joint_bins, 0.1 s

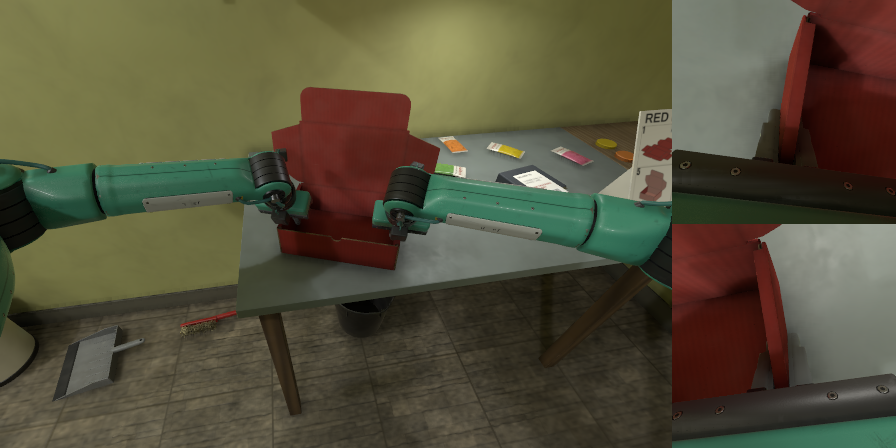R joints 83 29 -93 100 -124 81 -97, 655 -92 25, 46 -6 -89, -12 -99 1, 9. L joints 88 38 -99 99 -118 66 -117, 683 157 26, 46 -5 -89, -11 -99 0, 10. Torso joints 528. Base. Head 5 43. Camera 132 8 525, 73 6 -68, 8 -100 0

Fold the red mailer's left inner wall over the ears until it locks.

128 128 128 128 128 128 128 0 128 128 128 128 128 128 128 17 128 128 128 128 128 128
